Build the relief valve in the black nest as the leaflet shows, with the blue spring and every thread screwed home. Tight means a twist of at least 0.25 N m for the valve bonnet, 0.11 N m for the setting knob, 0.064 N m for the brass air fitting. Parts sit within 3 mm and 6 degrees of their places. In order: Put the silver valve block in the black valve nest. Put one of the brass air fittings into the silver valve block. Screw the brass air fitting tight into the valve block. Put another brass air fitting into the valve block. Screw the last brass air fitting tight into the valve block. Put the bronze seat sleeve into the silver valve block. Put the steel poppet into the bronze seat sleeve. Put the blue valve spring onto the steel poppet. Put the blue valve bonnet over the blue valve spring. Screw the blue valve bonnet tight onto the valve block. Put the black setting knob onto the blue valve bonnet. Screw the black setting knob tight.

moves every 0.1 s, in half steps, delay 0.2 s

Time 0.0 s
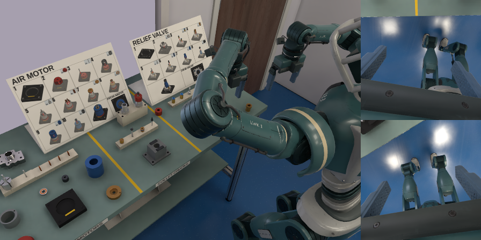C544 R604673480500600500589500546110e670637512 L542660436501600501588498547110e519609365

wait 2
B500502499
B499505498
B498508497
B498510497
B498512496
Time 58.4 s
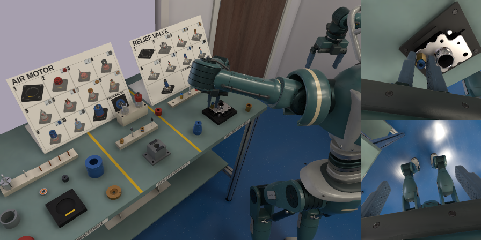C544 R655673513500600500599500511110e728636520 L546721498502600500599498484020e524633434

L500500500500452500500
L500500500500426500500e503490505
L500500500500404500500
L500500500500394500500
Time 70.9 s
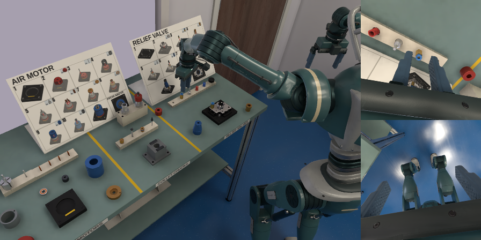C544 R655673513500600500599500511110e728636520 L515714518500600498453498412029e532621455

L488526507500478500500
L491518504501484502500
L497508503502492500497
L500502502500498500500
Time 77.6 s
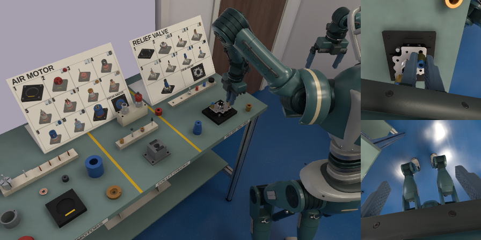C544 R655673513500600500599500511110e728636520 L565717500501600498550497414013e542605457

L500510500
L500508500
L500506500
L500506500
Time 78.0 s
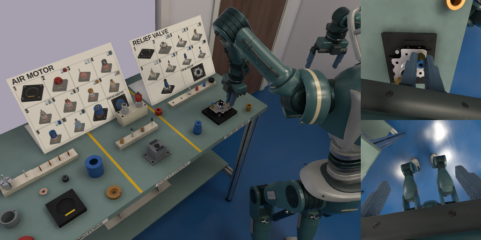C544 R655673513500600500599500511110e728636520 L565719501501600499551498414013e542605459

L500504500
L500502500
hold
hold
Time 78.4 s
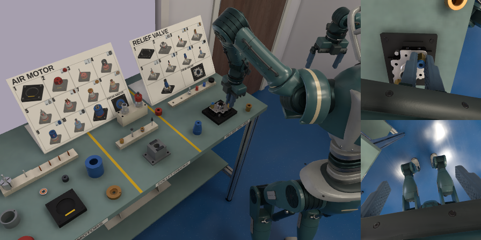C544 R655673513500600500599500511110e728636520 L565720501501600499551498414013e542606459

L500500500500522500505
L500502500500544500500
L500502500500570500500
L500502500502588500500
L500502500502596500500
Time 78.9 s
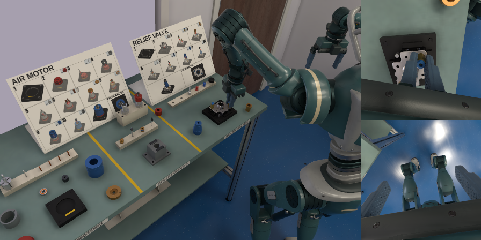C544 R655673513500600500599500511110e728636520 L565720501501600499537498407014e541607459

L500502500500598500500
L500502500500598500500
L498502500500598500500
L498502500500600500500
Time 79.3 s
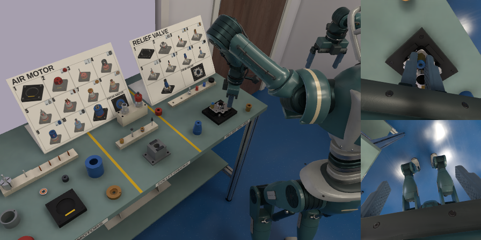C544 R655673513500600500599500511110e728636520 L566720501500600498462499408014e537611455

L500502500502600500500
L500502502502600500500
L500502502500598500500
L500502502500598500500
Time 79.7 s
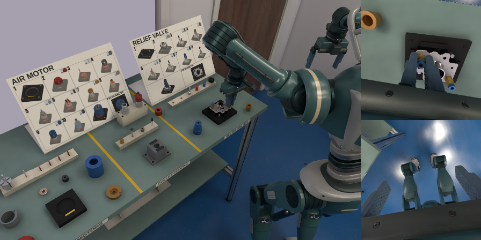C544 R655673513500600500599500511110e728636520 L566720500499600500410499457014e534614453

L500502500502598500500
L500502500502598500500
L500502500500598500500
L500502500500600500500
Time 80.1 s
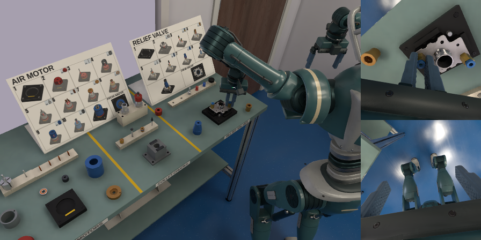C544 R655673513500600500599500511110e728636520 L566720500498600501404498528014e533617452

L500502500500600500500
L500504500500598500500
L500504500500598500500
L500502500500598502500
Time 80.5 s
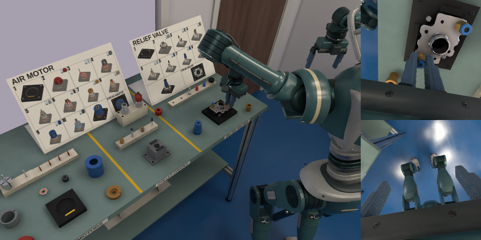C544 R655673513500600500599500511110e728636520 L565720500499600502448498585014e531619451

L502502500500598502500
L502502500500600500500
L502502500500598500500
L500504500500598500500
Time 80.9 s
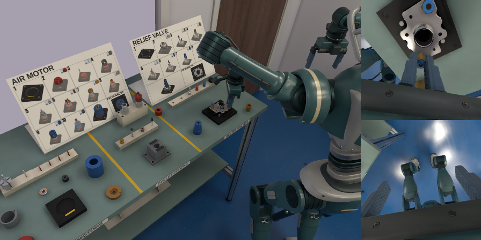C544 R655673513500600500599500511110e728636520 L565720500500600502518498598014e531620450

L500504500500598500500
L500502500500598500500
L500502500500598500500
L500502500500600500500
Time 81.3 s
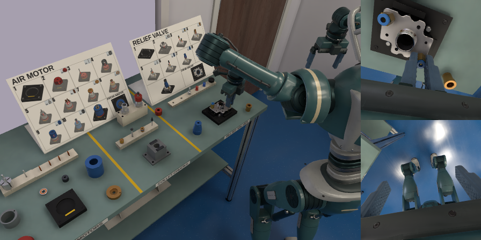C544 R655673513500600500599500511110e728636520 L565720500501600502573498568014e530621450

L500502500500596500500
L500502500500578500500
L500504500500556500500
L500502500500530500500
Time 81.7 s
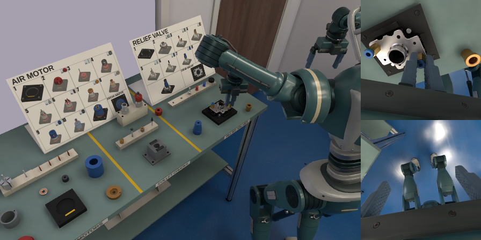C544 R655673513500600500599500511110e728636520 L565720500502600500600498496014e530622449

hold
L500502500500502500500
hold
hold
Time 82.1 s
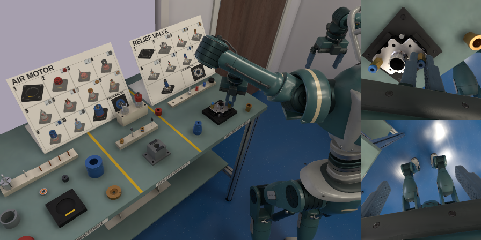C544 R655673513500600500599500511110e728636520 L565720501502600500597498476014e530622449

L500504500500498500514
L500504500500498500506
hold
hold
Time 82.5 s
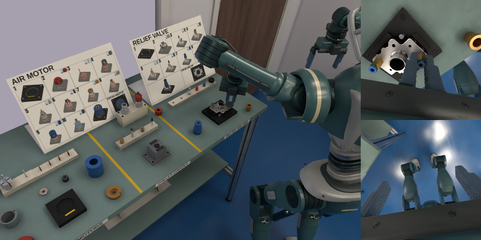C544 R655673513500600500599500511110e728636520 L565720500502600500597498476019e530622450

L500498500502496500500
L500498500500478500500
L500500500500454500500
L500500500500424500500
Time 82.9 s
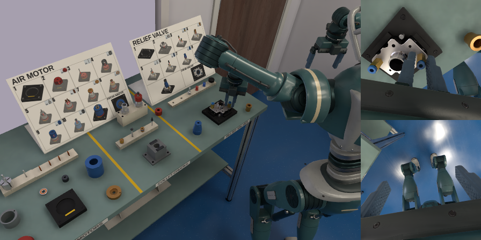C544 R655673513500600500599500511110e728636520 L565720500502600500598498479020e530622450

L500500500500402500500
L500500500500394500500
L498500500500392500500
L500500500500390498500
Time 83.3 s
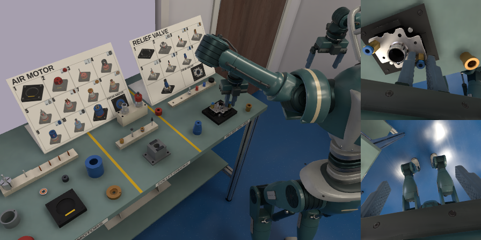C544 R655673513500600500599500511110e728636520 L565720500501600501593498537020e530621450

L500500500500390498500
L500500500500392500500
L500500500500392500500
L500500500500392500500
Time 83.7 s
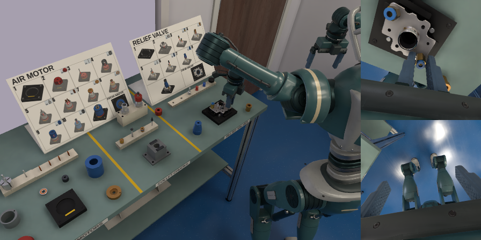C544 R655673513500600500599500511110e728636520 L565720500501600502546498589020e531620450

L500500500500390500500
L500500500500390500500
L500500500500392498500
L500498500500392498500
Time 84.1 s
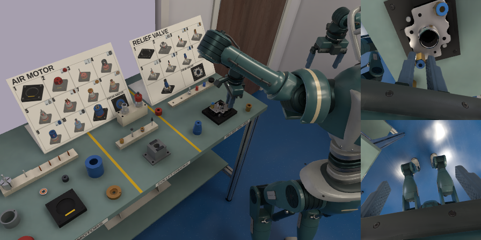C544 R655673513500600500599500511110e728636520 L565720500499600502459498591020e532618452

L500498500500392500500
L500500500500392500500
L500500498500392500500
L500500500500392500500
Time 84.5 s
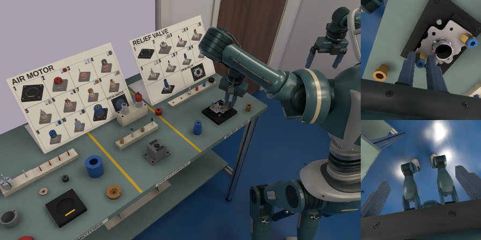C544 R655673513500600500599500511110e728636520 L566720500498600501406498534020e533616452

L500500500500392500500e513482513
L500502500500390500500
L500500500500390500500
L500500500500392498500
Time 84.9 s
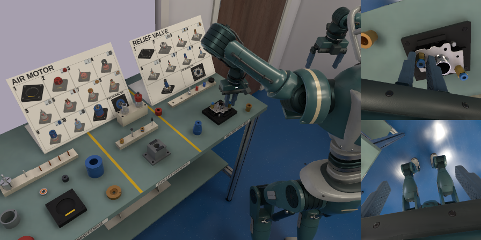C544 R655673513500600500599500511110e728636520 L565720501498600500411498455020e535613455

L500500500500392500500
L500500500500392500500
L500500500500396500500
L500500500500414498500
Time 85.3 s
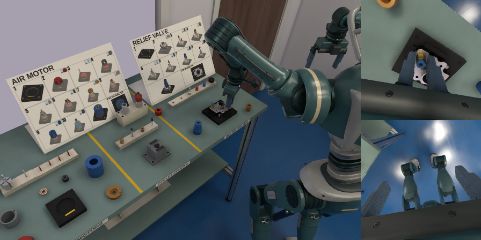C544 R655673513500600500599500511110e728636520 L565720501499600499470499405020e538610457

L500500500500436500500
L500500500500466500500
hold
hold
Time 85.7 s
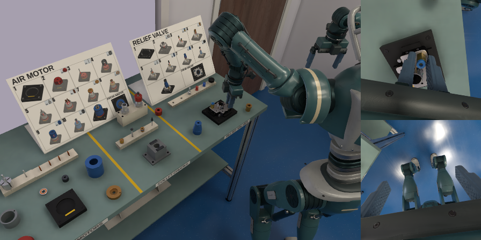C544 R655673513500600500599500511110e728636520 L565720501500600499527499404020e540608458

L500500500500500500500
L500500500500500500496
hold
hold
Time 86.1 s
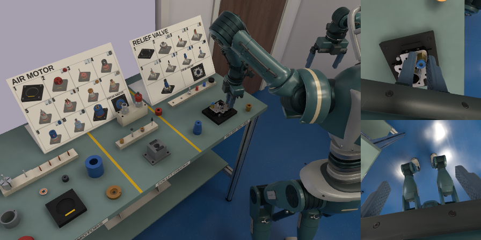C544 R655673513500600500599500511110e728636520 L565720501501600499528499404020e540608458

L500500500500500500496
hold
L502498500500500500496
hold
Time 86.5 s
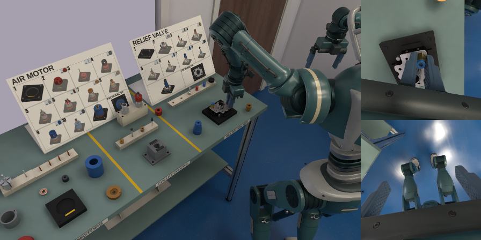C544 R655673513500600500599500511110e728636520 L565720501501600499528499404014e540608458

hold
L500500500500504500500
L500500500500520500500
L500500500500542500500
L500500500500570500500
L500500500500590500500
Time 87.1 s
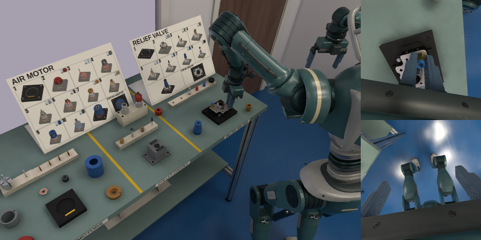C544 R655673513500600500599500511110e728636520 L565720501500600499513499401014e539609458

L500500500500598500500
L500500500500600500500
L500500500500602500500
L500500500500602500500
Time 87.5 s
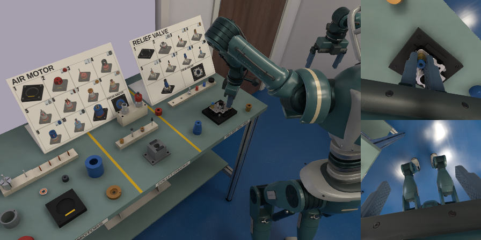C544 R655673513500600500599500511110e728636520 L565720501499600499446499416014e536612455

L500500500500602502500
L500500500502602500500
L500500500500602500500
L502500500500600500500
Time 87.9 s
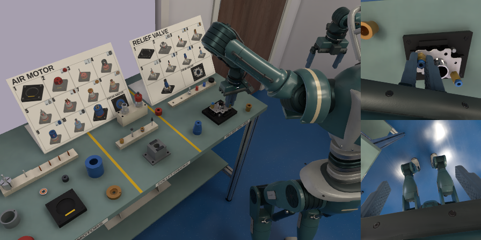C544 R655673513500600500599500511110e728636520 L566720500498600500403498475014e534615453

L502500500500600500500
L502500500500600500500
L500500500500602500500
L500500500500602500500
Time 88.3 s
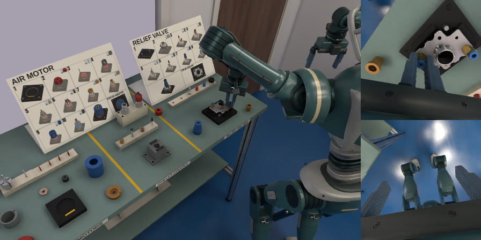C544 R655673513500600500599500511110e728636520 L566720500498600501412498547014e533617452

L500500500500602500500
L500500500500602500500
L500500500502600500500
L500500500502600500500
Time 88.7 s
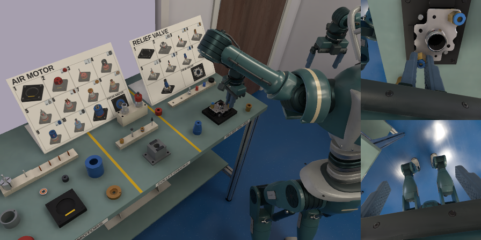C544 R655673513500600500599500511110e728636520 L566720500499600502468498595014e531619451

L500500500500600500500
L500500502500602502500
L500500502500602502500
L500500500500600500500
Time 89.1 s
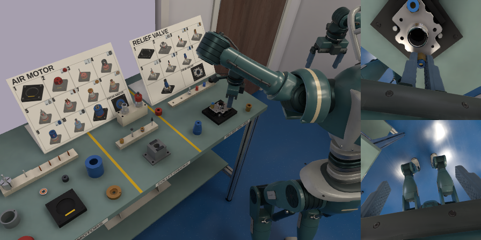C544 R655673513500600500599500511110e728636520 L565720500501600502532498595014e531620451

L500500500500600500500
L500500500500602500500
L500500500500602500500
L500500500500598500500
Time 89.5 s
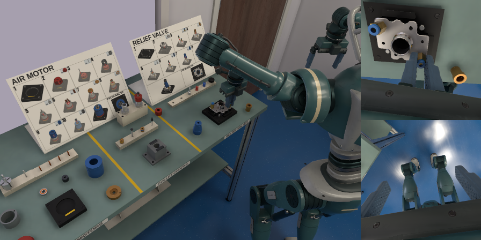C544 R655673513500600500599500511110e728636520 L565720500502600501592498539014e530621450

L500500500500582500500
L500500500500558500500
L502500500500532500500
hold
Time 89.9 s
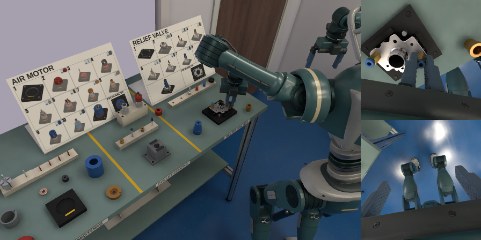C544 R655673513500600500599500511110e728636520 L565721500502600500598498481014e530622450

hold
L500500500500500500515
L500500500500500500506
L500500500500496500500
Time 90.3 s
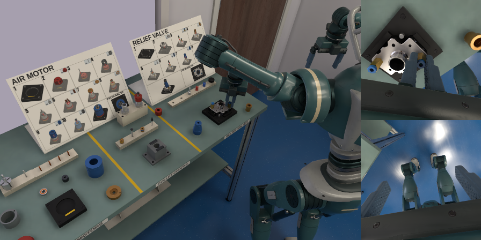C544 R655673513500600500599500511110e728636520 L565721500502600500597498476020e530622450

L500500502500476500496
L500500500500452500500
L500500500500426500496
L500500500500404500500
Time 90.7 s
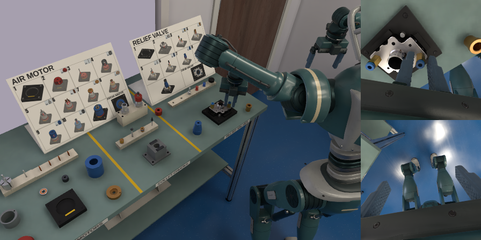C544 R655673513500600500599500511110e728636520 L565721500502600500600498494024e530622450

L498500500500394500500
L500500500500390500500
L500500500500392500500
L500500500500392500500
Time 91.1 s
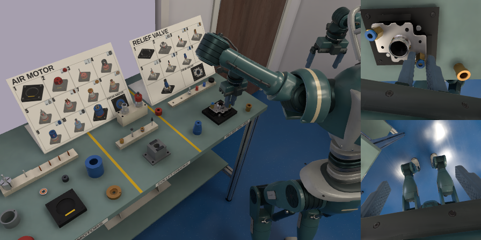C544 R655673513500600500599500511110e728636520 L565720500501600502577498564020e531620451

L500500500500392498500
L500500500500390498500
L500500500500390500500
L500500500500392500500
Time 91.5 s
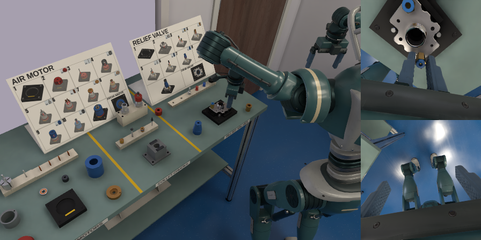C544 R655673513500600500599500511110e728636520 L565720500500600502508498600020e531619451

L500500500500392500500
L500500500500392500500
L500500500500392500500
L500500500500390500500
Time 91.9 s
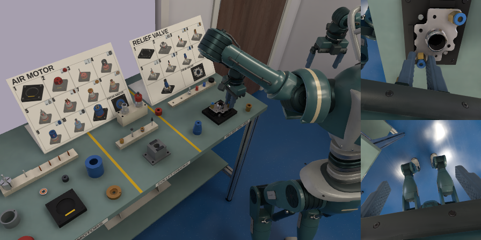C544 R655673513500600500599500511110e728636520 L566720500499600501434498575020e532618452

L500500500500390500500
L500500500500390500500
L500500500500392500500
L500500500500392500500
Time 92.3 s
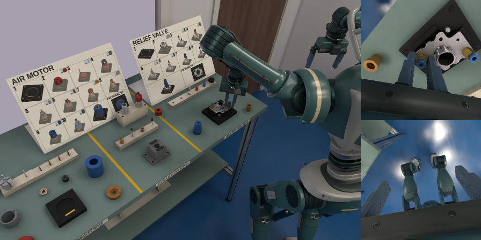C544 R655673513500600500599500511110e728636520 L566721500498600500400498504020e534616453

L500500500500392500500
L500498500500392500500
L500498500500392500500
L500500500500392500500
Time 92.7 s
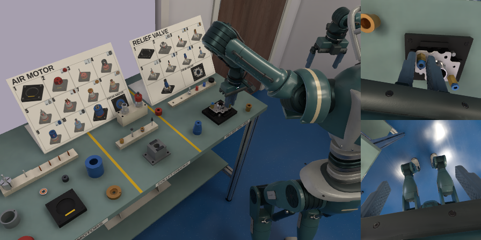C544 R655673513500600500599500511110e728636520 L565720501499600499428498431020e535613455

L500502500500392500500
L500500500500394500500
L500500500500414500500
L500500498500438500500
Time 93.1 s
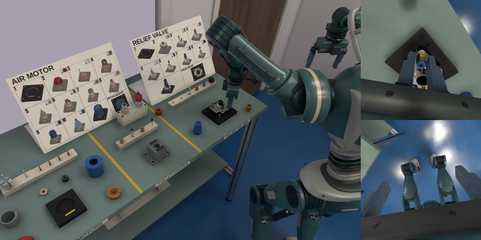C544 R655673513500600500599500511110e728636520 L565720501500600498499498400020e538610457

L500500498500466500500
hold
hold
hold
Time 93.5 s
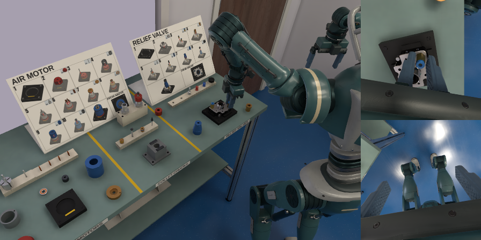C544 R655673513500600500599500511110e728636520 L565720501501600499529499404020e539608458

L500500502500500500496
hold
L500500500500500500496
L500500500500500500496
hold
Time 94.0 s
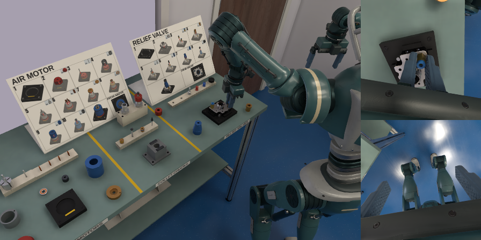C544 R655673513500600500599500511110e728636520 L565720501501600499528499404015e539608458

L500500500500500500496
hold
L500500500500500500496
L500500500500512500500
L500500500500532500500
L500500500500556500500
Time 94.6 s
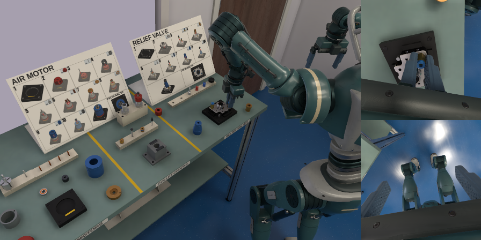C544 R655673513500600500599500511110e728636520 L565720501500600499525499403014e539609458

L500502500500580500500
L500502500500596500500
L500502500500600500500
L500502500500602500500
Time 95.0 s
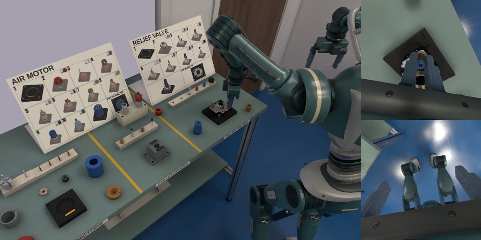C544 R655673513500600500599500511110e728636520 L565720501500600499481498402014e538610457

L500502500500600500500
L500502500500600500500
L500502500500602500500
L500502500500602500500
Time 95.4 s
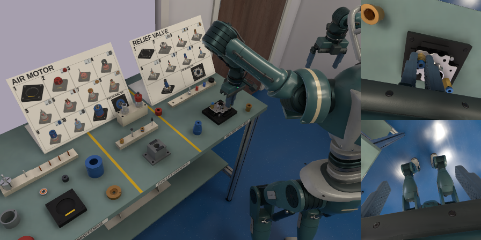C544 R655673513500600500599500511110e728636520 L566720500499600499414498449014e534614454

L500500500500600500500
L502500500500602500500
L502500500502602500500
L502500500502602500500
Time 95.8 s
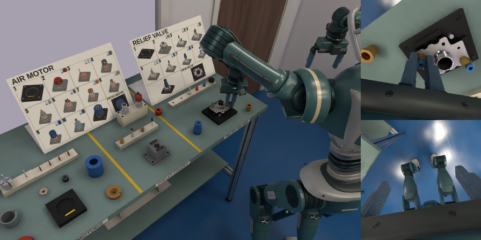C544 R655673513500600500599500511110e728636520 L566720500498600500401498512014e533616453

L502500500500602500500
L502500500500600500500
L502500500500600500500
L502500500500602500500
